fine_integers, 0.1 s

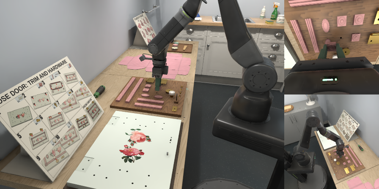R 495 31 56, 1 0 -100, 36 -93 0, 29. Base. Camera -24 922 545, 51 -73 -46, -82 -57 0
49466,3076,5583,-30885,-5681,-107,2875,0,0,0

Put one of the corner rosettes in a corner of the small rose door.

46329,7194,5859,-30844,-5684,-52,48,19,-10,-5
